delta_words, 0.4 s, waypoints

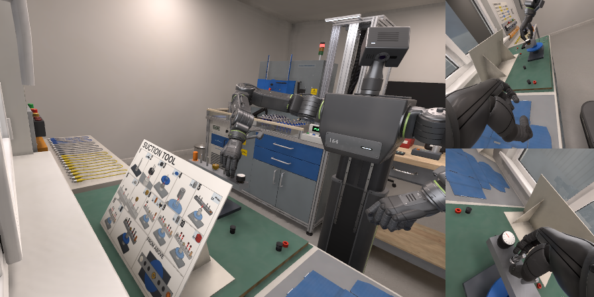R 58 300 764, -1 100 1, -35 0 -93, 19, tips 12 24 104, 20 55 105, 5 55 105, -8 34 55, -18 33 50. L 404 291 471, 5 96 26, 97 0 -22, 17, tips 14 -19 90, 14 -60 92, 5 -37 62, -8 -34 55, -18 -33 50. Base. Camera 1273, 2 27 96, 100 -8 0

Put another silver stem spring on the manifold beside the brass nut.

R left 1 up 30 near 5 ccw 2 open 1t500500500i500500500m500499500r500500500l501500500 L right 0 open 1t499500500m500500500r500500500l500500500 B500500500
